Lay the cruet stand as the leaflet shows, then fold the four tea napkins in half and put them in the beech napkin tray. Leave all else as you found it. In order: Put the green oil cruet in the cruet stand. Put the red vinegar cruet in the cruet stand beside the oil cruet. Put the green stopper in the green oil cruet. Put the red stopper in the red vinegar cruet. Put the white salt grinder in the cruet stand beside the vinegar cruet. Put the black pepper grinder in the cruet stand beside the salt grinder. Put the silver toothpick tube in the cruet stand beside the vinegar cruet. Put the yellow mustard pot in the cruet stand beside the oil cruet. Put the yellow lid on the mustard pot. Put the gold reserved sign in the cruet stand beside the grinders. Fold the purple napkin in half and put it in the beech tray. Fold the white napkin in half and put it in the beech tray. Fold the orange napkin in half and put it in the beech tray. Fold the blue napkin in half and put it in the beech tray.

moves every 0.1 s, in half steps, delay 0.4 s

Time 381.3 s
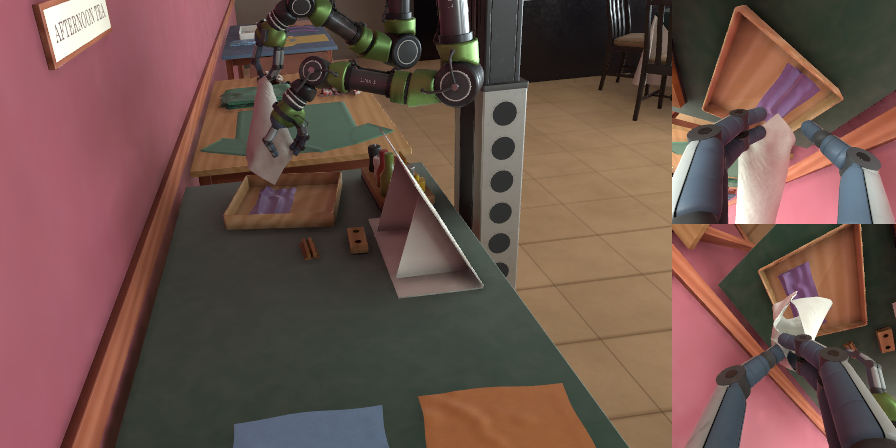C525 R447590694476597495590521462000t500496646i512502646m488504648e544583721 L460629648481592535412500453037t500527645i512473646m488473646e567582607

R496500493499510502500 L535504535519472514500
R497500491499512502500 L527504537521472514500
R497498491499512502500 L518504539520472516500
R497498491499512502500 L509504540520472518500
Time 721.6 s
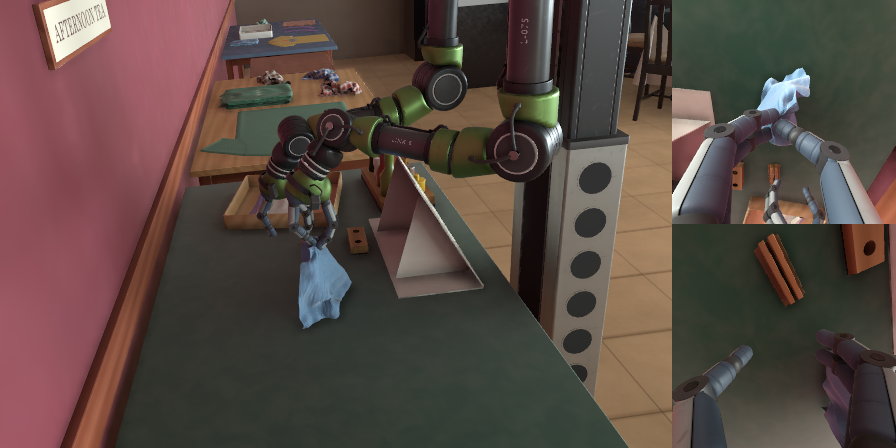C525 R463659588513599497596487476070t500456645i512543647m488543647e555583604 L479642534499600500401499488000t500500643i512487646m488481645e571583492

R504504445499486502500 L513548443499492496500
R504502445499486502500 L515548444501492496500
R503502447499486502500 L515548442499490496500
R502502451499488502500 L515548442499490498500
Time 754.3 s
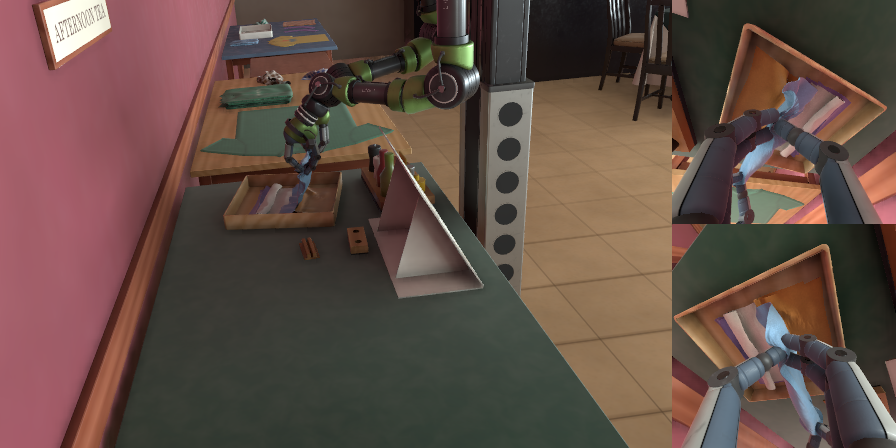C525 R475650701482598494592514463000t500494642i512505644m488506644e577577733 L469647658491598518404496471000t500498643i512486646m488482645e562583606

R526524495508500507500 L526522497
R526522497508500507500 L524522497499502496500
R522520496508500509500 L521520498
R517514499507500506500 L518516497
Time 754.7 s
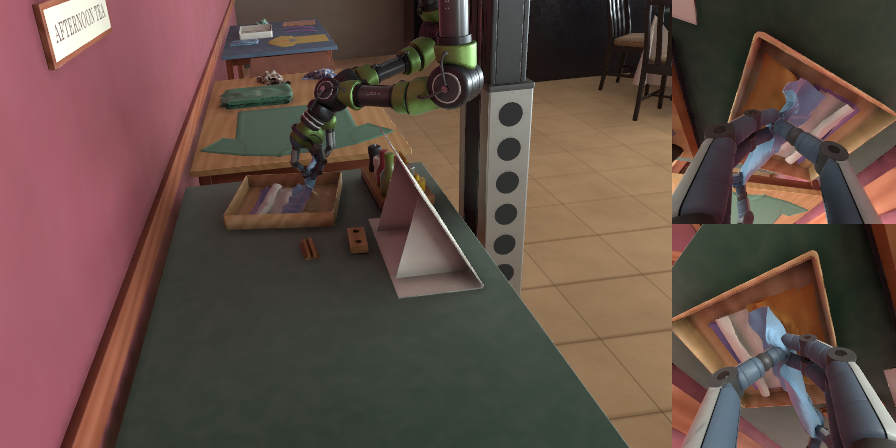C525 R479653700481598497592517464000t500494642i512505644m488506644e578576735 L473650658492598518404497471000t500498643i512486646m488482645e564583605

R511508499 L511510499501500498500
R506504500
hold
hold
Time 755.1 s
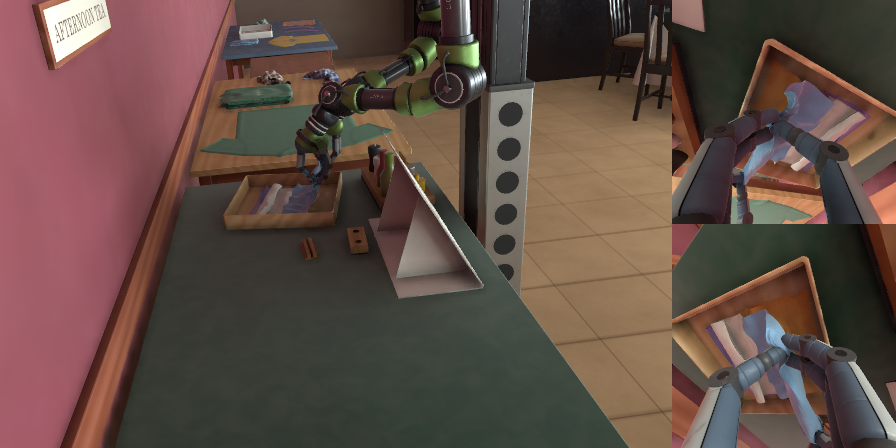C525 R483657700477597502591522465000t500494642i512505644m488506644e576575741 L477654657494598517404499472000t500498643i512486646m488482645e565582603

hold
hold
hold
hold
R502500499
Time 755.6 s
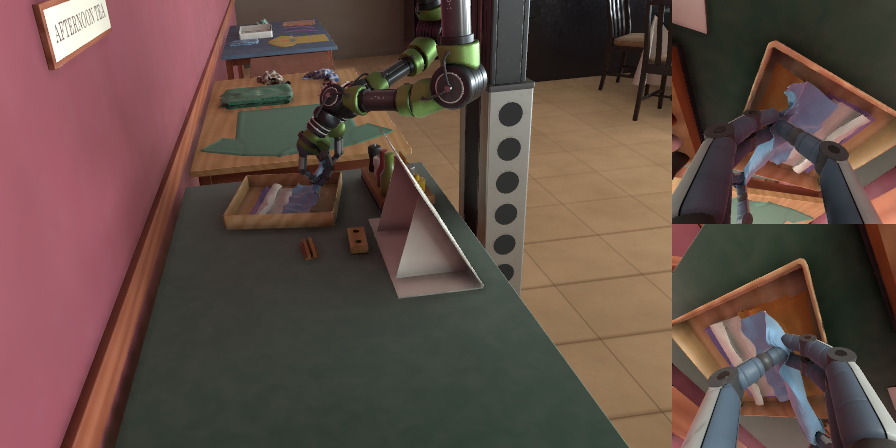C525 R484658700476597502591523465000t500494642i512505644m488506644e576575741 L477655657495598518404500472000t500498643i512486646m488482645e565582603

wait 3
R496500499501500504500 L498500499499498502500
R492500500503500511500 L492502500500496506500
R483502501503500518500 L485504500499494510500
R479504502506500523500 L479504500500492513500
R474506503505500524500 L475506501500492515500
R472506502507500525500 L475508501500492515500
R472506502508500523500 L472508502500494515500
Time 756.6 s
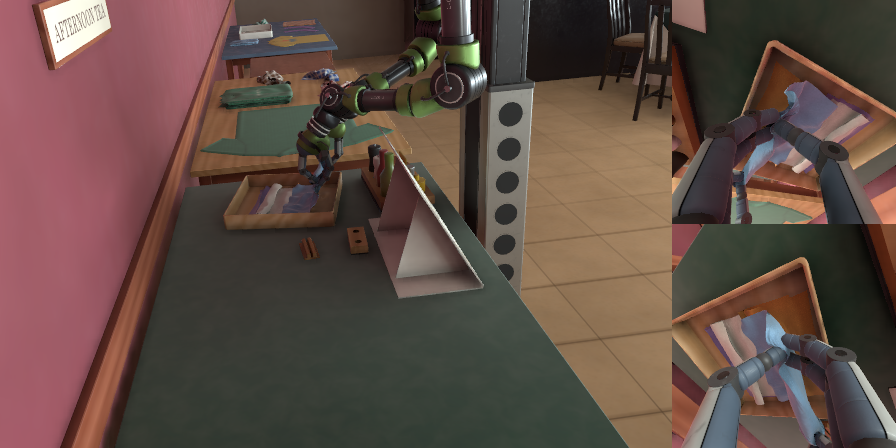C525 R483658700473596503590526465000t500494642i512505644m488506644e575575742 L476655657493598518404499470000t500498643i512486646m488482645e565582603

R472506502508500521500 L472510502500494515500
R472506502509498519500 L472510502502494513500
R474506503509498517500 L473510500503496511500
R475506501510500515500 L473508500501498511500
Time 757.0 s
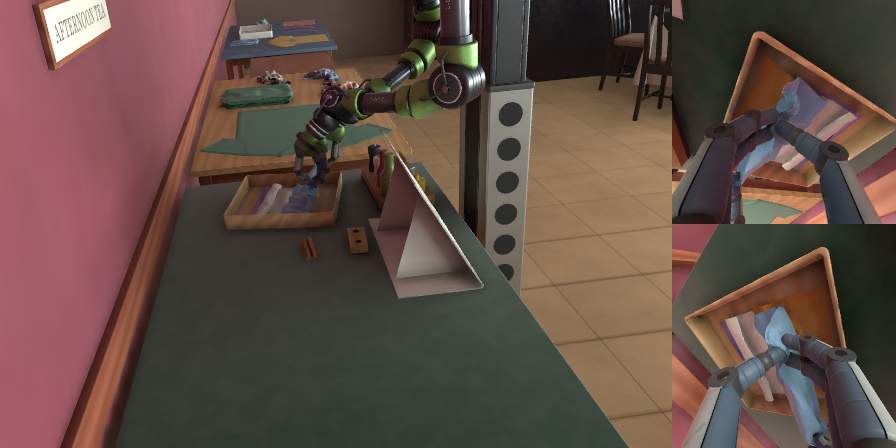C525 R478659700461592506586538466000t500494642i512505644m488506644e573576742 L472656658485597517406492466000t500498643i512486646m488482645e564583604

R475506499510500515500 L471508500501498511500
R475506499511500514500 L469510499501500511500
R475506499513500512500 L469510499502500509500
R476506497514502510500 L467512499502502509500
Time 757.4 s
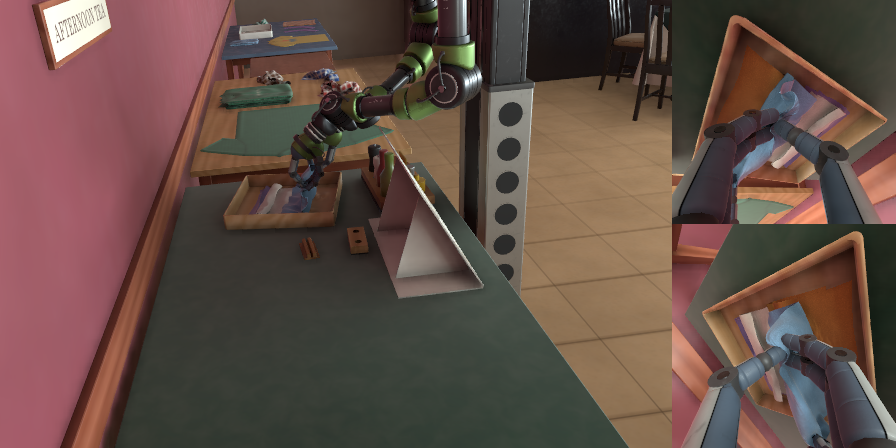C525 R473660701452587510582549469000t500494642i512505644m488506644e570577740 L467658658478596517408485464000t500498643i512486646m488482645e562583606

R476508495516502511500 L467510499502504509500
R476508495516502509500 L465512498502506509500
R478508496517502507500 L467512499502506507500
R480504496513502504500 L469510499501506504500
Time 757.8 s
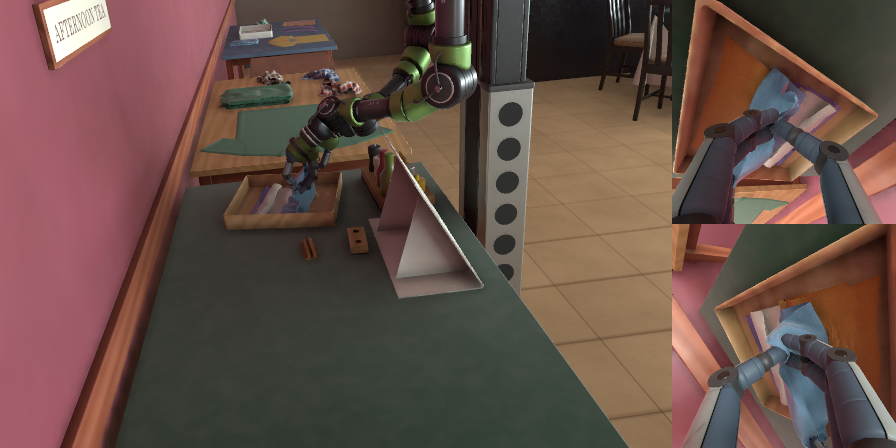C525 R469661701446583516578556472000t500494642i512505644m488506644e566579737 L462659658473595518409481463000t500498643i512486646m488482645e560583607

R485502495510502501500 L477506500
R492502498 L486504498499504502500
hold
R502500501502500501500
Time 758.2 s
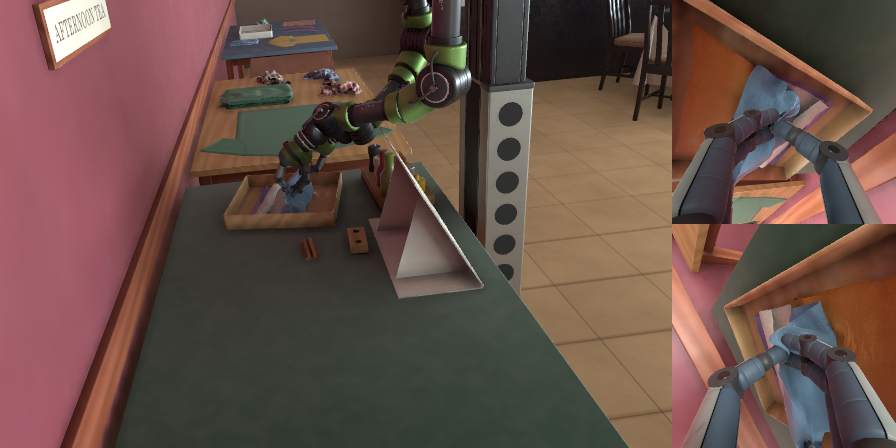C525 R465662700442578523575562477000t500494642i512505644m488506644e561581732 L456661658470593520409478466000t500498643i512486646m488482645e557583609

hold
hold
hold
hold
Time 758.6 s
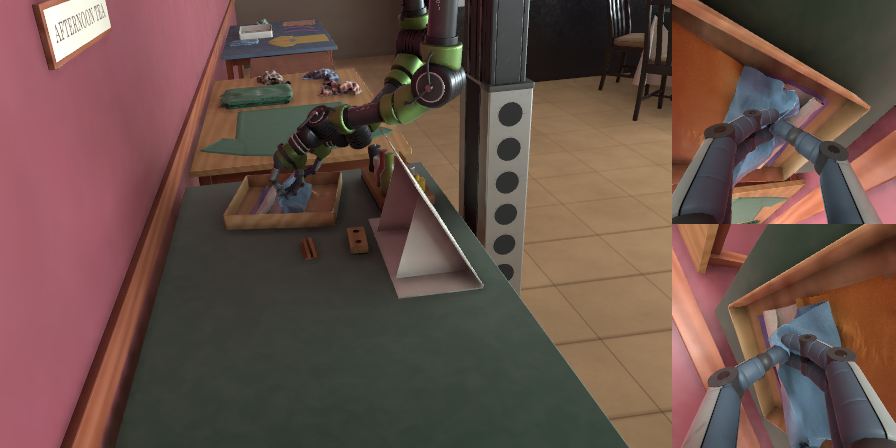C525 R463663700442577526574563478000t500494642i512505644m488506644e559581731 L454662658469593520408477468000t500498643i512486646m488482644e555583610

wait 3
R506494500496502499500 L508492500
R511490499494504498500 L513486500498498499500
R518484501488506499500 L521478500
R523480500484506497500 L525474501497498497500
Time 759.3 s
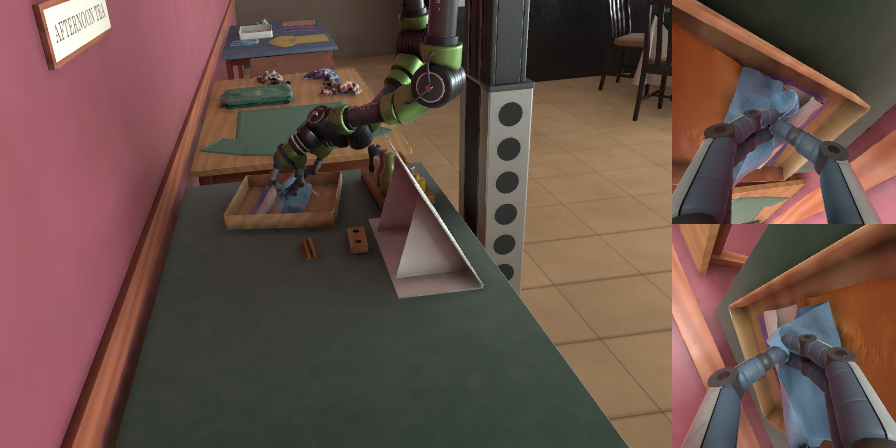C525 R463663700442577527574563479000t500494642i512505644m488506644e559581731 L454662658469593520408477468000t500498643i512486646m488482644e555583610

R527478502483506495500 L531472501495500494500
R529480500483506493500 L534472499496500493500
R529482500485506494500 L535474500496500493500
R529486500488506492500 L534478498496498493500
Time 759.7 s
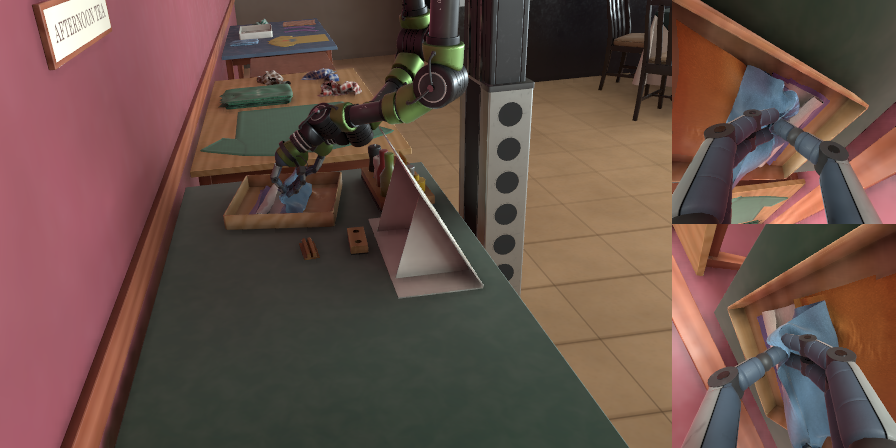C525 R465661700443578525574562475000t500494642i512505644m488506644e560581732 L455660658469593519408477467000t500498643i512486646m488482645e557583609

R529488500490504491500 L536482498497498491500
R531492501493504489500 L535486500497498491500
R532496499495500488500 L537490501497498489500
R534500499495498488500 L538494499497496489500
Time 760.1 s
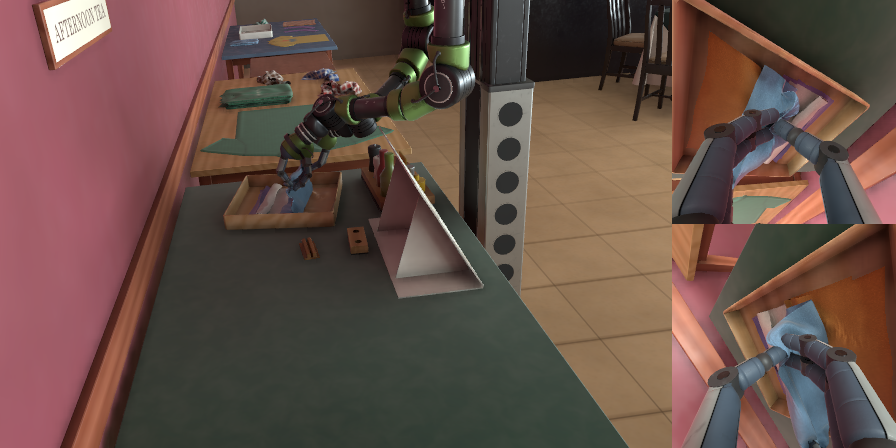C525 R469658700447582519575557467000t500494642i512505644m488506644e564579737 L460656658473595517408479467000t500498643i512486646m488482645e560583607

R536502498496496484500 L543496496498496487500
R538504499497496482500 L547498497498496487500
R538504499497496482500 L549500496498496485500
R538506499499496483500 L547502497498496485500
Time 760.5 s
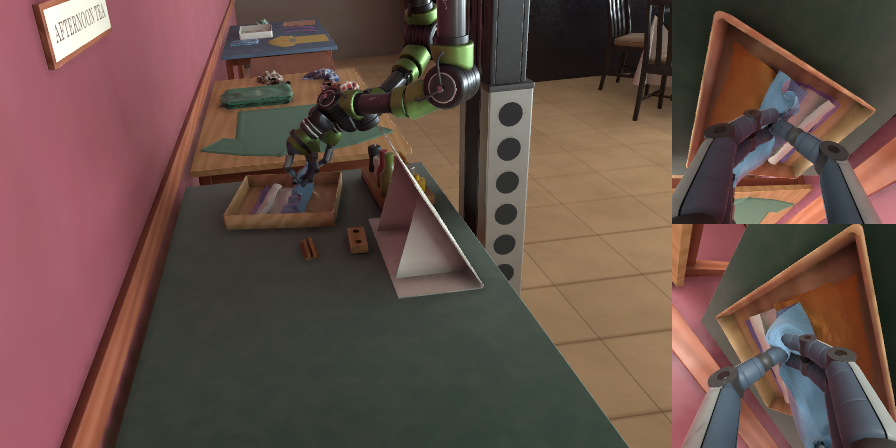C525 R475657700453587516579550463000t500494642i512505644m488506644e567578741 L467654658478596515407484466000t500498643i512486646m488482645e562583605

R534506498498496485500 L543504496499496483500
R530508498500498485500 L534506498498498485500
R521510500 L523508499498498485500
R512514501 L512514501500500487500
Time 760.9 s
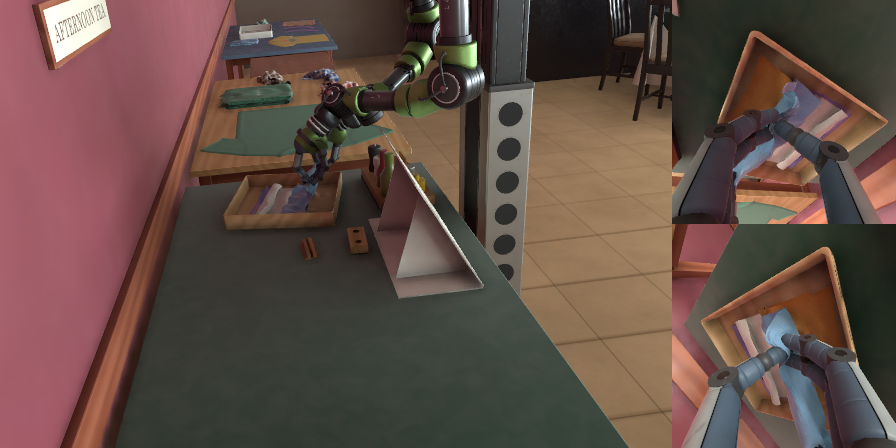C525 R481658700460591514584542464000t500494642i512505644m488506644e569577744 L474654657485598513407491464000t500498643i512486646m488482645e564582603

R506522502500500500500 L504526501500502487500
R502528501499500504500 L498536501499504489500
R499528502500502508500 L494536500
R496522501501502511500 L489530501500504500500
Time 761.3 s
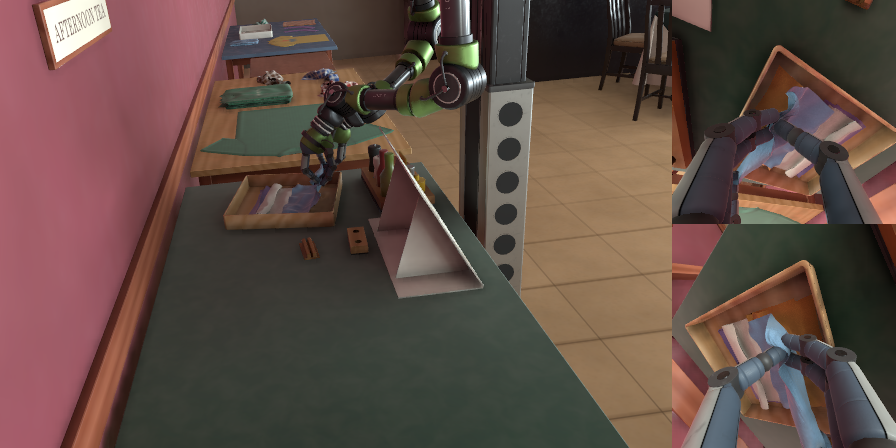C525 R484660700466593513586537465000t500494642i512505644m488506644e569576745 L479655657492599512407497463000t500498643i512486646m488482645e565582603

R487514502500504513500 L480522503501504511500
R479508500502504515500 L470518502503504518500
R472504502501506517500 L464514502502504521500
R472504502504506516500 L460512503504506522500
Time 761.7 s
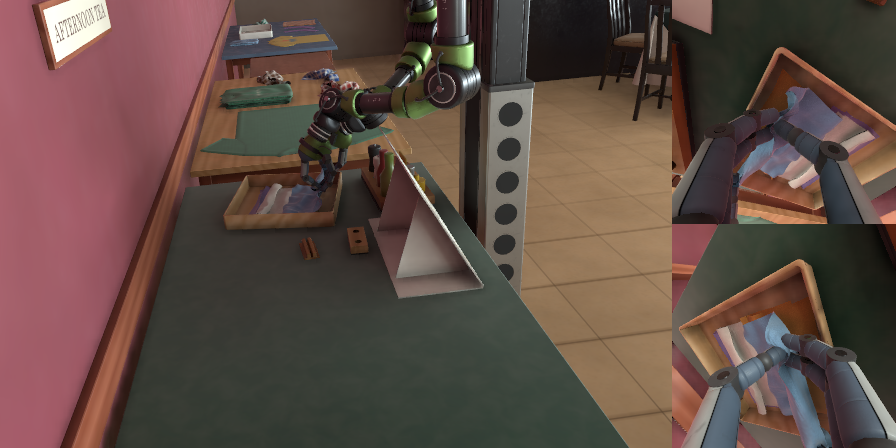C525 R484664700464592513585538465000t500494642i512505644m488506644e568577744 L478660657498599512406502465000t500498643i512486646m488482644e562583605

R472504502502506515500 L459512505503506520500
R472502502502506513500 L461512505502506515500
R472502502502506513500i500491496 L461512505503506511500
R472502502503506511500 L463510504502506509500
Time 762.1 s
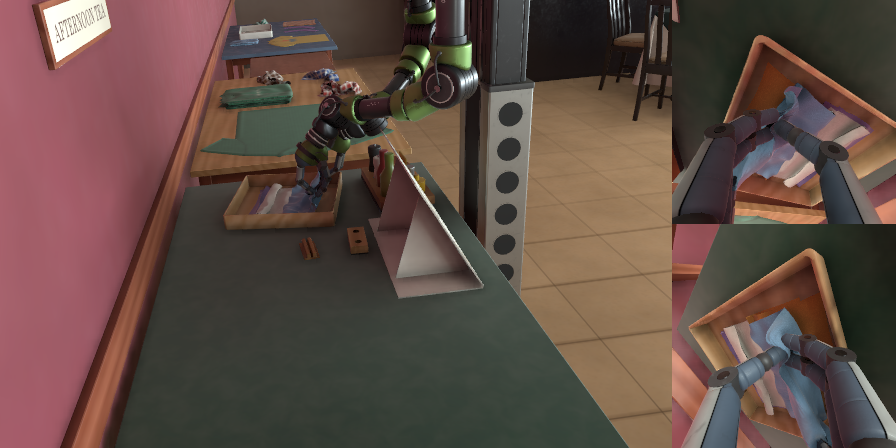C525 R481665700457589515581545463000t500494642i512505644m488506644e566578742 L473663658490599513406495467000t500498643i512486646m488482644e561583606

R477502501502506509500 L468508503502506507500
R483500501502506507500 L474506503500504506500
hold
hold
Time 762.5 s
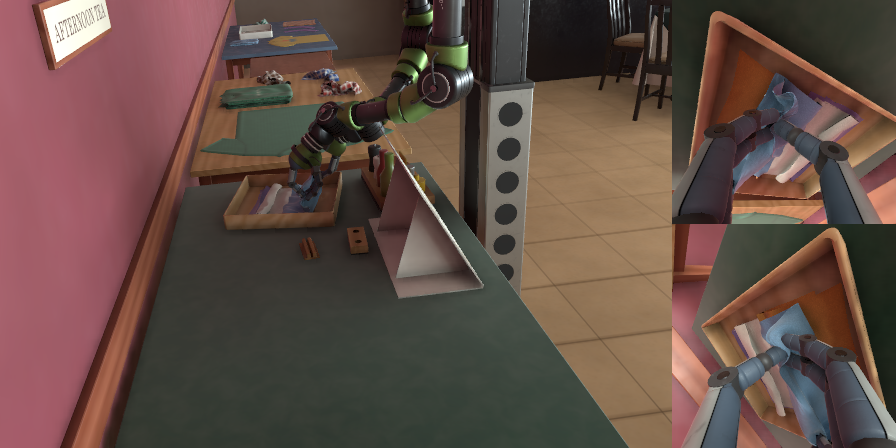C525 R476666701451585518576552461000t500494642i512505644m488506644e564579739 L467665659483597515405488470000t500498643i512486646m488482644e559583608

R500500500
hold
hold
hold
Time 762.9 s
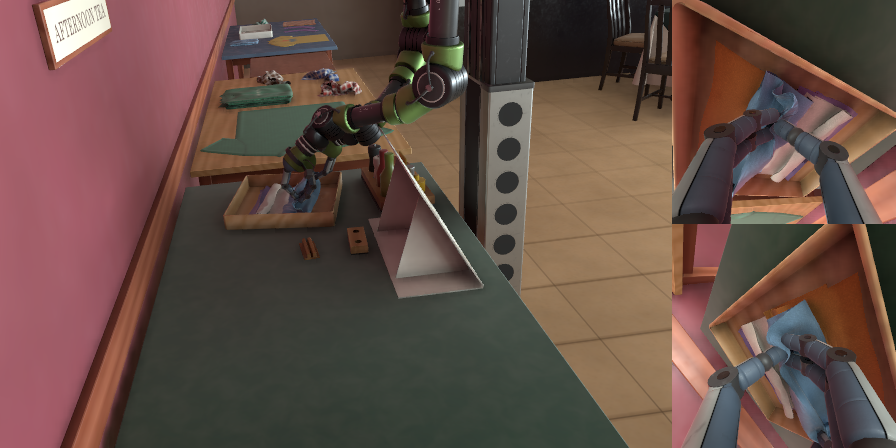C525 R473666701449583520573555459000t500494642i512505644m488506644e562580736 L462667659480597516405485472000t500498643i512486646m488482644e556583610

R501498502498500501500 L502492499
L506486502
R502498507495500503500 L510476503
R504500507493500502500 L515470505
R503500509493500504500 L517468505499498498500
R502500507493500504500 L522470504
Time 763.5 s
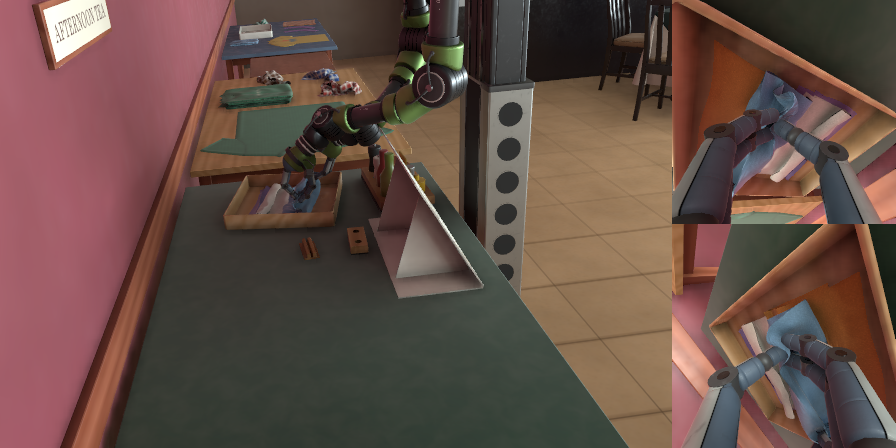C525 R473666701448583520573555459000t500494642i512505644m488506644e562580736 L462666659480597516405485472000t500498643i512486646m488482644e556583610

R502500507493500502500 L522474504499498498500
R502500507493502502500 L522478504499498498500
L524482505499498496500
R503500505496502501500 L526488505497498495500
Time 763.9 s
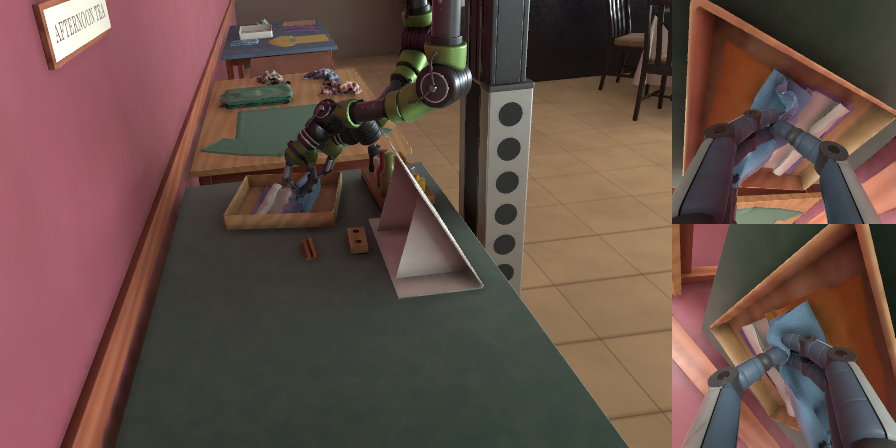C525 R473666702447583517572554457000t500494642i512505644m488506644e563580736 L464662660480597515405485472000t500498643i512486646m488482644e558583609

R503502503496502501500 L530492505498498493500
R503504503496502499500 L532496505498498491500
R504504501496504499500 L536496504497498489500
R504506501497504497500 L536498504498498487500
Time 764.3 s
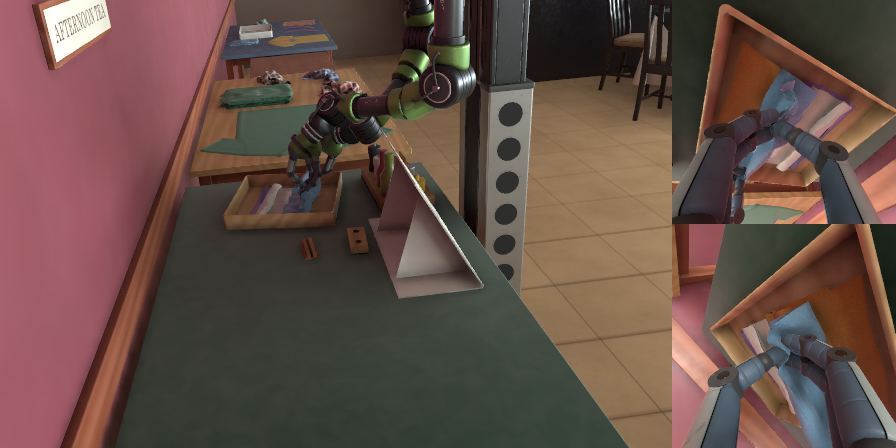C525 R473666703446583514571554455000t500494642i512505644m488506644e565579737 L468658661482597515405487471000t500498643i512486646m488482644e560583607

R504506501497504497500 L536498504496498484500
R504508501497504497500 L532498503496498484500
R506508500495502494500 L527500502496498484500
R508508500496502493500 L519504499498498485500
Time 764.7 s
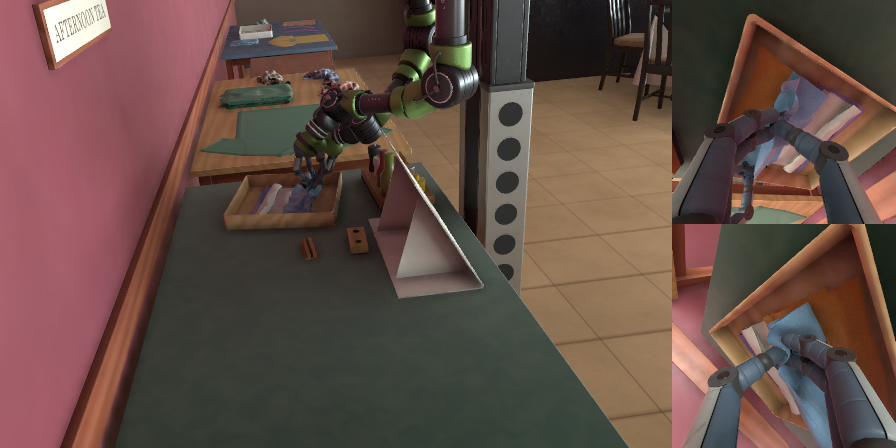C525 R473667704447584513571552452000t500494642i512505644m488506644e565579737 L473658662487598513405492469000t500498643i512486646m488482644e561583606

R513510500493502488500 L513512498498498485500
R515512498491502483500 L508520494498498485500
R518512497488502478500 L507530492496498484500
R518512495486502475500 L506536487496498484500
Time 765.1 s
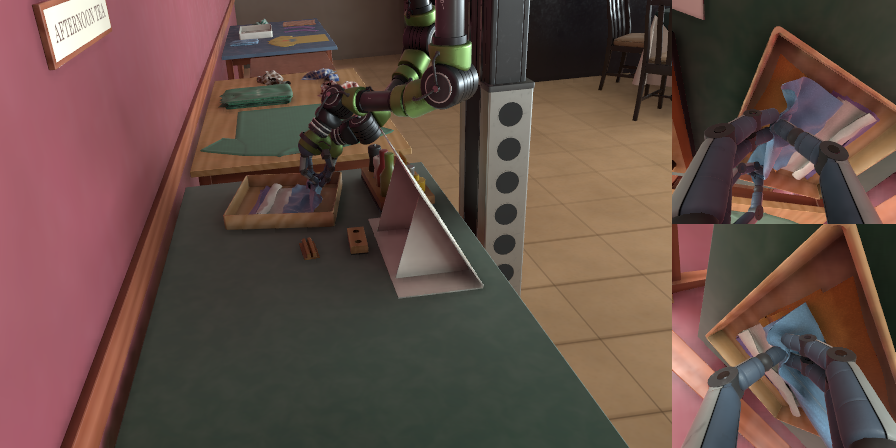C525 R474668704449585512571550450000t500494642i512505644m488506644e565579737 L478658662494599511405498469000t500498643i512486646m488482644e561583606

R520512496487500473500 L504540487496498486500
R518510495487500473500 L501538488497498489500
R516508496488500476500 L501532490
R510506495491500481500 L500524492
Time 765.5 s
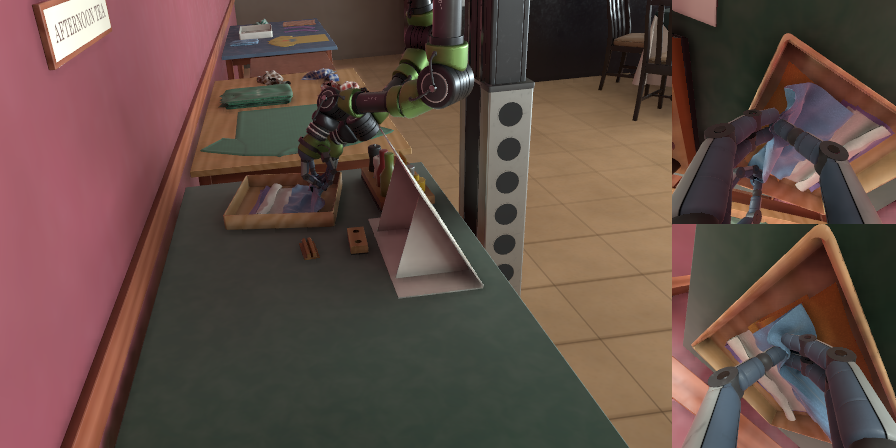C525 R477671703459591507576538447000t500494642i512505644m488506644e567579736 L479662661504599510406507467000t500498642i512486646m488482644e558583609

R507504498494500486500 L493516494499500504500
R503502497495500488500 L485512494499498510500
R501500498497500491500 L476508497499498516500
R501500498497500491500 L471506498498498520500
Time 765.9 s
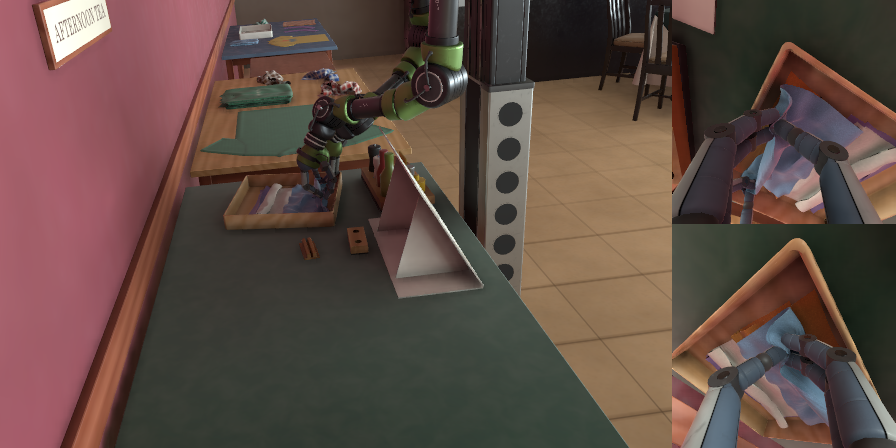C525 R479673703472596501580524445000t500494642i512505644m488506644e569579735 L479668660509599508406511466000t500498642i512486646m488482644e555583610

R501500498496500493500 L468504501500498521500
R501500498496500493500 L468504501501500519500
R500500500498500493500 L470504504502500515500
R500500500498500493500 L470504504500500513500
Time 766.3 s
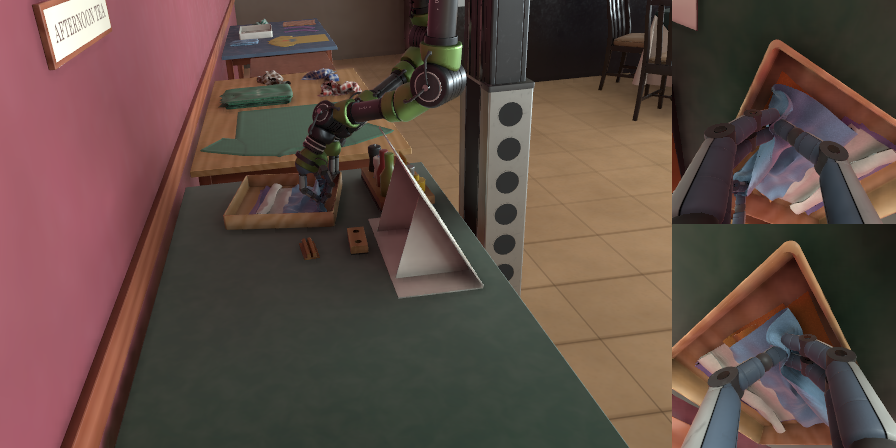C525 R480673702478597499581518444000t500494642i512505644m488506644e569579733 L477669659504600508406506466000t500498642i512486646m488482644e555583611

R500500500498500493500 L470502504500498513500
L472502504501498511500
R500500500497500495500 L476500505502498509500
L482500505500500506500
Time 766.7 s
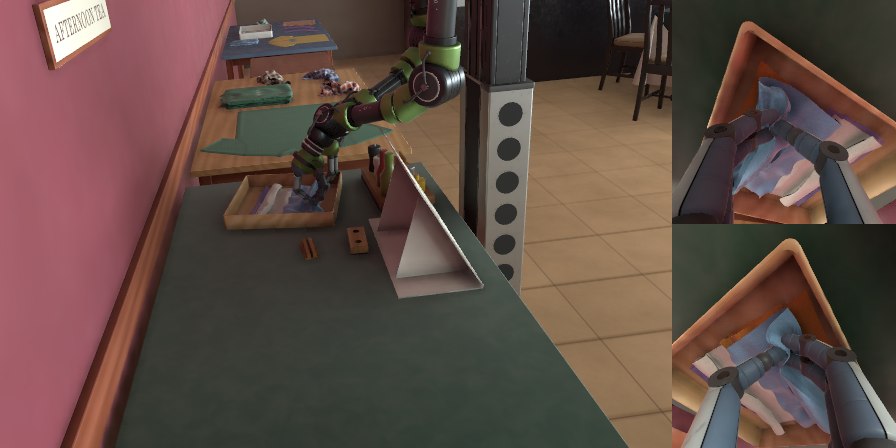C525 R480673702482598497582513444000t500494642i512505644m488506644e569579732 L471670659493599508406496465000t500498642i512486646m488483644e554583612

L489500503501500504500
hold
hold
hold
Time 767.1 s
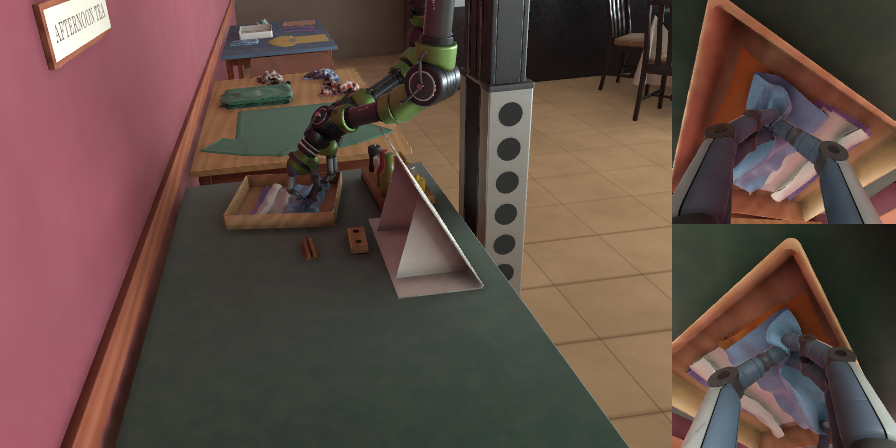C525 R479673702485599496582510444000t500494642i512505644m488506644e569579731 L466671660488599508407492464000t500498642i512486646m488483644e552583613

hold
R495496503506498495500m500491497
R490492505511496493500t500504499i500497499m500497499
R490492505509490490500t500494502i500506501m500506501
R493496502505486491500t500490503i500510502m500510502
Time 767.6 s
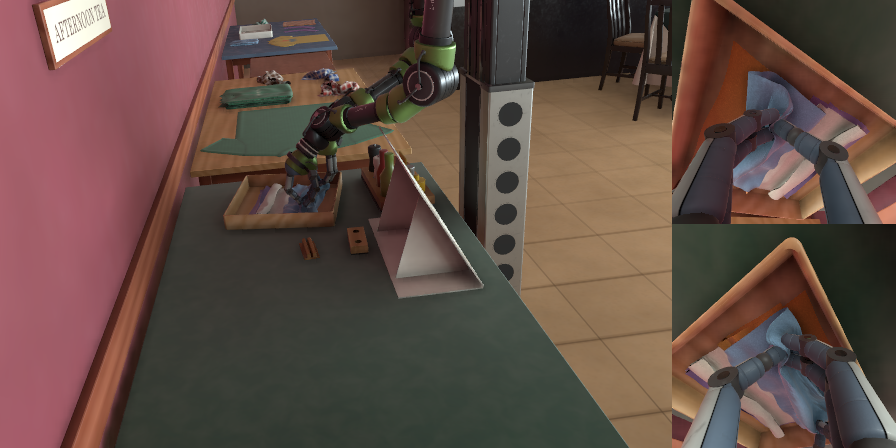C525 R479673702485599496582510444000t500494642i512505644m488506644e569579731 L465671660487599509407491465000t500498642i512486646m488483644e551583614

R496500499500478492500t500484503i500515502m500514502
R497502497500474494500t500491502i500508502m500508502 Li500515494
R497504495500470494500t500493501i500507501m500507501
R497504495501468496500
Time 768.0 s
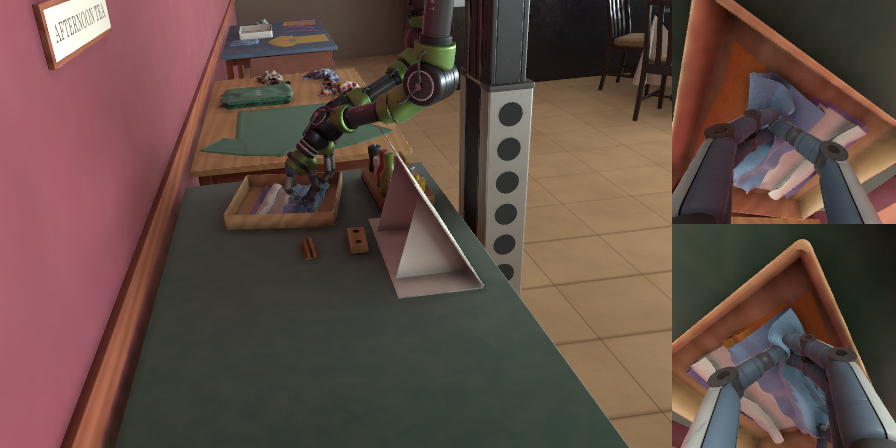C525 R478673703490599499585508448003t500490644i512510645m488510645e567580729 L465671660487599509407491465000t500497642i512486646m488484644e551583614

R498504493503468497500
R500504492504470499500
R502504492504474499500
R502504494504480499500
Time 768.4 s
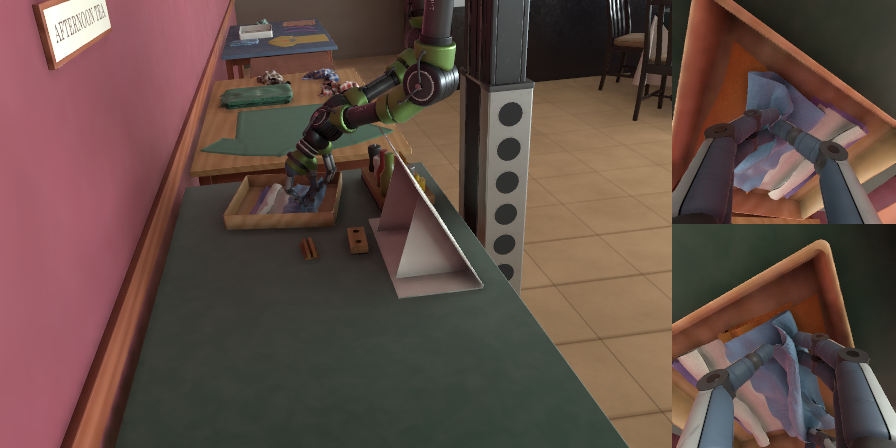C525 R477673702494600498592505461024t500479646i512520647m488520647e567580728 L465671660487599509407491465000t500497642i512486646m488484644e551583614

hold
hold
hold
hold
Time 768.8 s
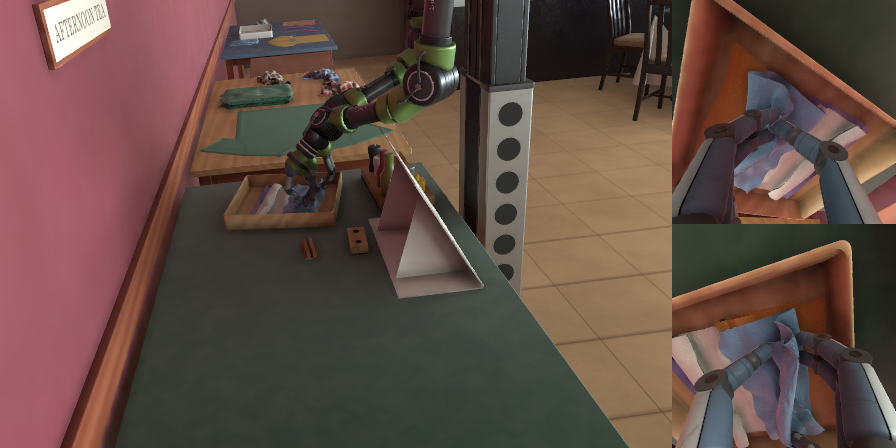C525 R477674701495600500597505475026t500478646i512521647m488521647e567580728 L465671660487599509407491465000t500497642i512486646m488484644e551583614

R501500496501488502500t500501500i500499500m500499500
R500500492502476501500
R500504492500468500500
R500506492499468498500
R501508496499476498500
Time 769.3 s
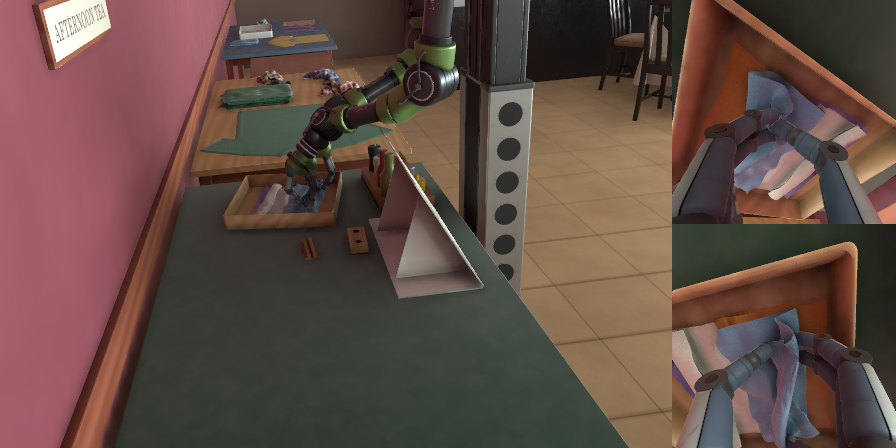C525 R477674701495600500597505478026t500478646i512521647m488521647e567580728 L465671660487599509407491465000t500497642i512486646m488484644e551583614

R501510498499484496500
R501510498
R501508498499498496500
R502506499
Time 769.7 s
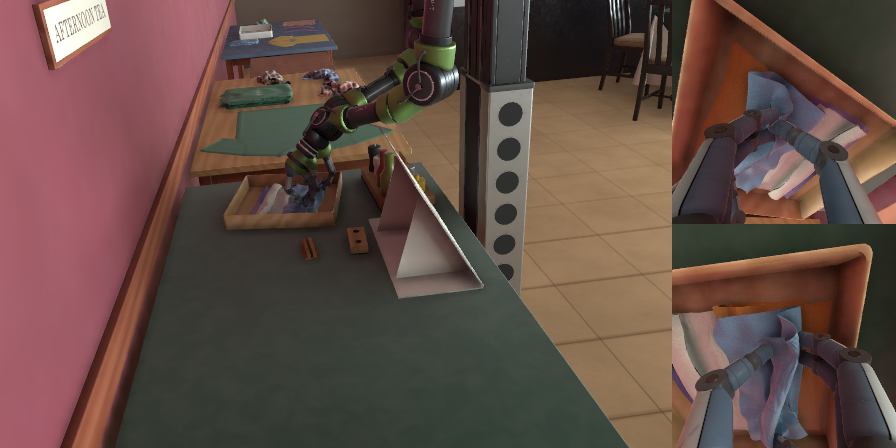C525 R477675700495600500600505492024t500479646i512520647m488520647e568580727 L465671660487599509407491465000t500497642i512486646m488484644e551583614

Rt500498500i500502500m500502500
R499500502500508500500
R497500503500518500500t500496500i500504500m500503500
R494500505500524500500m500503500
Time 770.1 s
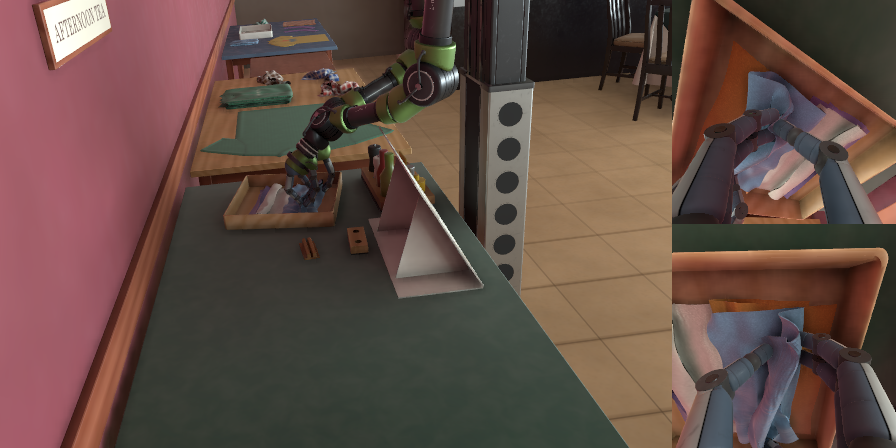C525 R477677700498600500600502499024t500479646i512520647m488520647e567580726 L465671660487599509407491465000t500497642i512486646m488484644e551583614

R494500505500524500500t500497500i500503500m500503500
R494498505500522500500t500496500i500504500m500504500
R494498505500520500500
R494498507501518498500t500495500i500505500m500505500
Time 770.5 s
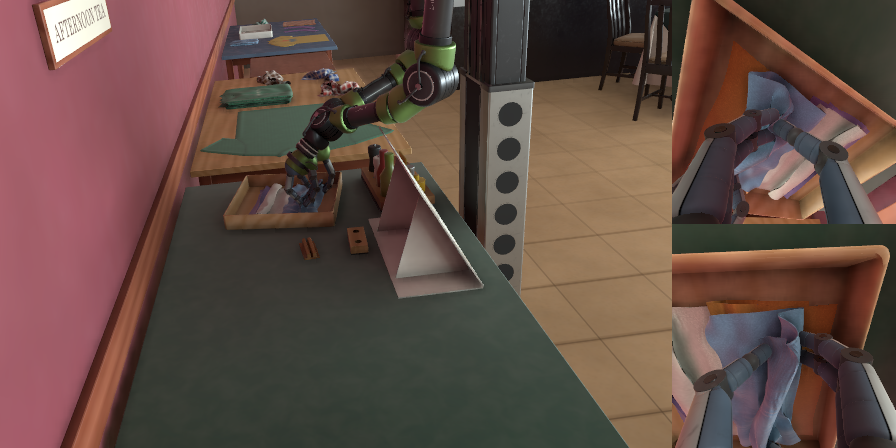C525 R477677700498600499600502495028t500477646i512522647m488522647e566580726 L465671660487599509407491465000t500497642i512486646m488484644e551583614

R494498507501518498500t500497500i500503500
R494498507500516500500t500495500i500505500m500506500
R494498505502514501500
hold
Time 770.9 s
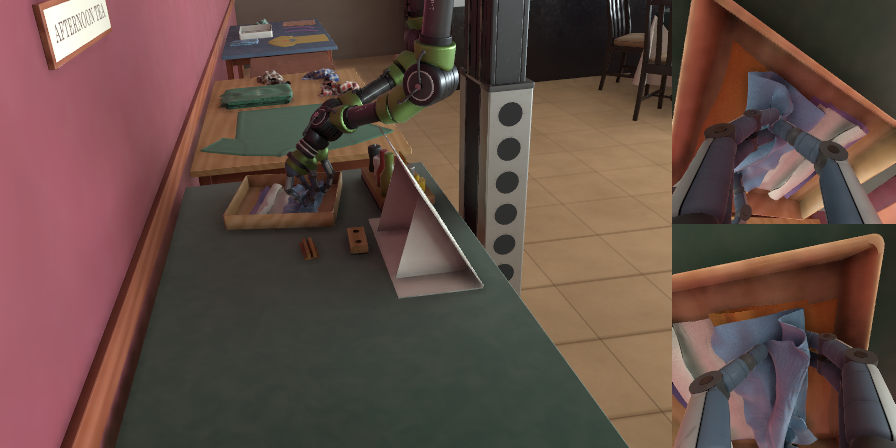C525 R475677701499600499598501483037t500472646i512526647m488526647e565581726 L465671660487599509407491465000t500497642i512486646m488484644e551583614

hold
hold
hold
R504496499503500511500
